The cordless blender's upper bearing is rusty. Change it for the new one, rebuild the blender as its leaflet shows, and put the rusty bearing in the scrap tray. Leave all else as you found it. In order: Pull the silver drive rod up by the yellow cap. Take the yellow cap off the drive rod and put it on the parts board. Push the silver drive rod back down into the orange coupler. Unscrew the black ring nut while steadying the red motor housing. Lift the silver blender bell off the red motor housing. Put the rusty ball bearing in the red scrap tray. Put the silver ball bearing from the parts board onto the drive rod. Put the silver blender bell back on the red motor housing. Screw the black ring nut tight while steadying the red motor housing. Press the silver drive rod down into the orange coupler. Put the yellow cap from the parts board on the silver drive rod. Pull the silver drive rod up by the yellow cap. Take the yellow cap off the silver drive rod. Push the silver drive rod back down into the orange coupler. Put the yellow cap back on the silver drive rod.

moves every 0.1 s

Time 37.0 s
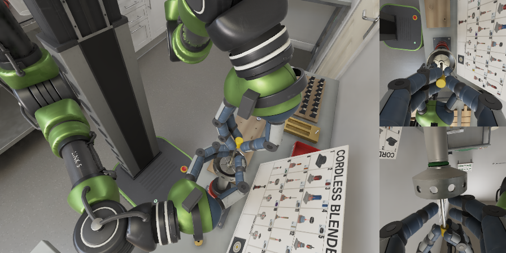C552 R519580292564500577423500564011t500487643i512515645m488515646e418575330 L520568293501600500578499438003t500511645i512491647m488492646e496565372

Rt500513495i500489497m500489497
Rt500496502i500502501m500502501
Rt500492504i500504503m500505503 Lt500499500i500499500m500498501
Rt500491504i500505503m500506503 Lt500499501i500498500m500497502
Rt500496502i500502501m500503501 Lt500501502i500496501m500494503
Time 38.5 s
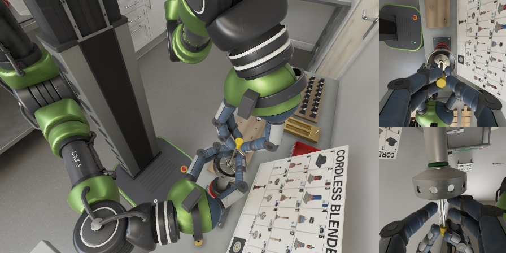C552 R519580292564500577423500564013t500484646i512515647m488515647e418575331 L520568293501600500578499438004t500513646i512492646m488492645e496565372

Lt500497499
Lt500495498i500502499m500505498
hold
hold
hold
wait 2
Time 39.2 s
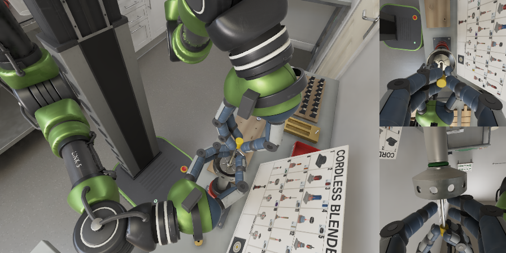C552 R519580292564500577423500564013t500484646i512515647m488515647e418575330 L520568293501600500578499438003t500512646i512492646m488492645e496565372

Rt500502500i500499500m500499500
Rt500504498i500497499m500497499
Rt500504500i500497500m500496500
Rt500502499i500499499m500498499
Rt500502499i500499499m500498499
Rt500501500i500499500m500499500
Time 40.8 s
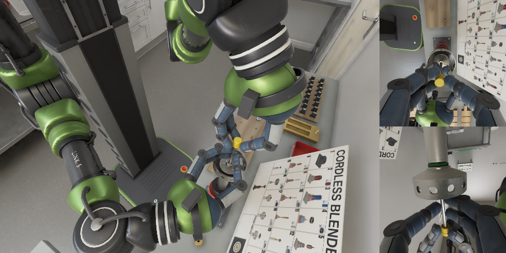C552 R519580292564500577423500564004t500490645i512511646m488510646e418575331 L520568293501600500578499438006t500510646i512488648m488486649e496565371

Li500504497
Lt500499497i500504496m500503498
Lt500499498i500505496m500504498
Lt500500499i500504498m500504499
Ri500498499m500497499 Lt500500502i500503500m500505499
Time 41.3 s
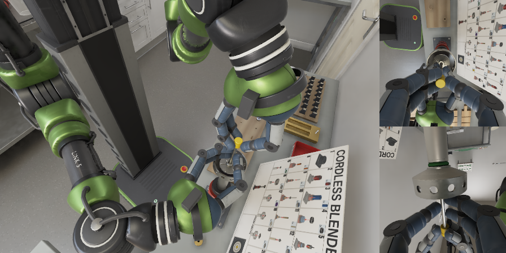C552 R519580292564500577423500564004t500490645i512511646m488510646e418575330 L520568293501600500578499438004t500512644i512491645m488490646e496565372

Rt500507498i500494498m500493498 Li500503501
Rt500514493i500489495m500488495 Lt500498503i500502502
Rt500519490i500486493m500485493 Lt500496502
Ri500487494 Lt500494500i500501501m500502499
Rt500517491i500487494 Lt500493498m500501499
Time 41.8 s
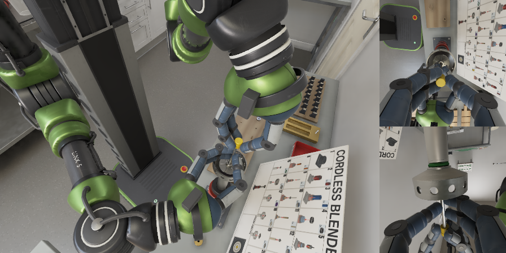C552 R519580292564500577423500564000t500492644i512509645m488508646e418575330 L520568293501600499578499438003t500511648i512490648m488490647e496565371

hold
hold
Rm500485493
Lt500504497i500499498m500500501
Lt500508497i500495498
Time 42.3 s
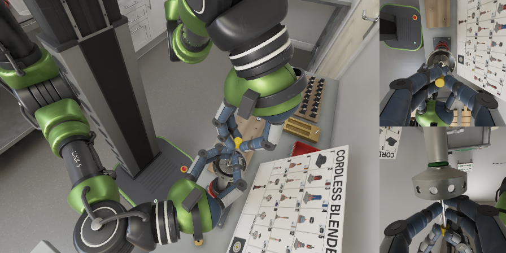C552 R519580292564500577423500564000t500492644i512509645m488508646e418575331 L520568293501600500578499438003t500510646i512490647m488490647e496565371

Lt500508497i500493499m500501500
Lt500506498i500495498m500501499
Lt500499500i500500499m500501498
Lt500495501i500504500
Lt500501502i500498501m500492500
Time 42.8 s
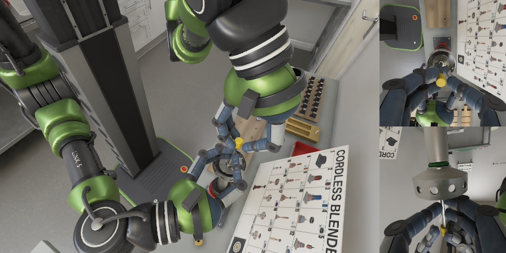C552 R519580292564500577423500564000t500492644i512509645m488508646e418575331 L520568293501600500578499438008t500514644i512487646m488491646e496565372

Lm500490501
Li500496500m500490501
Lt500502500m500496500
Lm500501500
Lm500502500
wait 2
L500500501
L500500500
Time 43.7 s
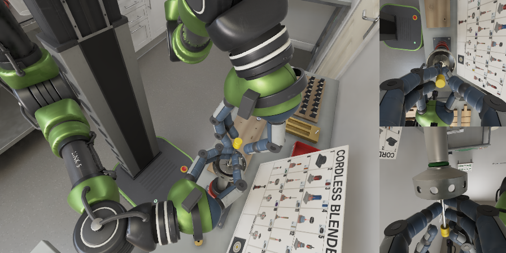C552 R519580292564500577423500564000t500492644i512509645m488508646e418575330 L520568293501600500578499438017t500518645i512483646m488483647e496565372

hold
hold
hold
Lt500493500i500507500m500507500
Rt500516492i500486494
hold
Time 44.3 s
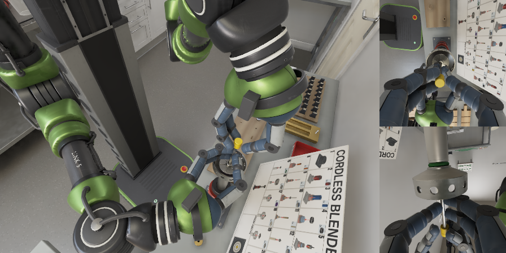C552 R519580292564500577423500564000t500491644i512509645m488508646e418575330 L520568293501600500578499438007t500512645i512488647m488488647e496564371

hold
Li500504500m500504499
Lt500498500i500505500m500506499
Li500506499m500507498
Lt500497500i500507498m500507498
Lt500496499
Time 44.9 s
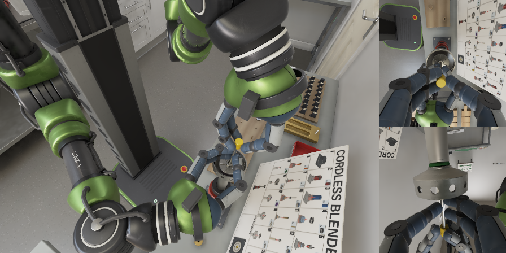C552 R519580292564500577423500564000t500491644i512509645m488508646e418575330 L520568293501600500578499438004t500512646i512491647m488491647e496564371

Lt500495499i500505497m500505498
Li500501498m500501499
Lt500497498i500498498m500499499
Li500497498m500497499
Lt500497497i500497499m500497500
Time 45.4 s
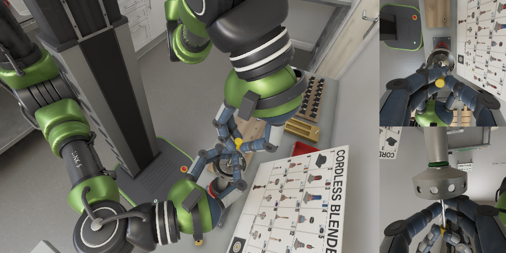C552 R519580292564500577423500564000t500491644i512509645m488508646e418575330 L520568293501600500578499438003t500510645i512490645m488490646e496564371

Lt500495497i500504498m500504498
Li500510499m500509498
Lt500496500i500507501m500511498
Lt500496501i500508500
Lt500494501i500509499m500511497
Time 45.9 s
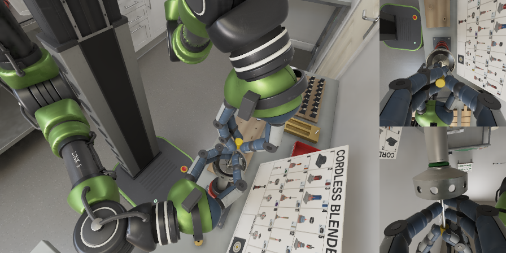C552 R519580292564500577423500564000t500491644i512509645m488508646e418575330 L520568293501600500578499438001t500511646i512492647m488492647e496564371

Lt500493500i500510497m500512495
hold
hold
hold
hold
L500498502
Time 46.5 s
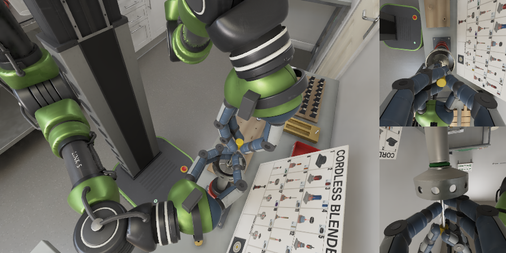C552 R519580292564500577423500564000t500491644i512509645m488508646e418575330 L520568293501600500578499438000t500511648i512494647m488494646e496564371

L500497502
L500495502
L500495501
L500494501
L500494501
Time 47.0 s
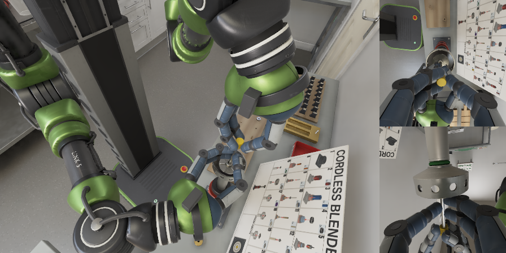C552 R519580292564500577423500564000t500491644i512509645m488508646e418575330 L520567293501600500578499438000t500511649i512494647m488494646e496564371

hold
hold
hold
Rt500516493i500486493m500485492
Lt500499497i500497499m500495501
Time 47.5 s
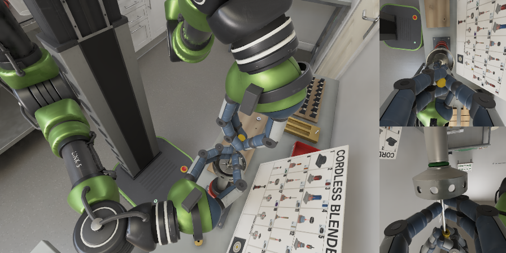C552 R519580292564500577423500564000t500491644i512509645m488508645e418575331 L520566293501600499578499438000t500508648i512497646m488502643e496564370

Lt500505497i500493499m500488503
L500498502t500508498i500493500m500488504
L501492503t500505498i500493499m500487504
L504486507t500499500i500499498m500487504
L514486520t500496501i500506497m500490503
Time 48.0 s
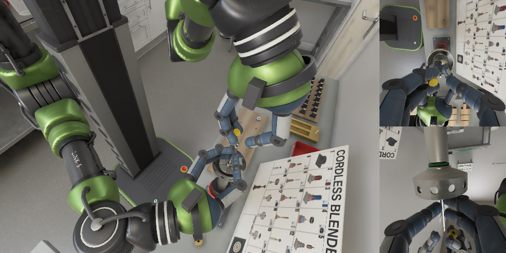C552 R519580292564500577423500564000t500491644i512508645m488508645e418575331 L520564293501600499578499438009t500514644i512486646m488489647e496563369

L525491535
L536498548500499500500
L541506556500498500500
L542517557500496500500
L540529555500494500500
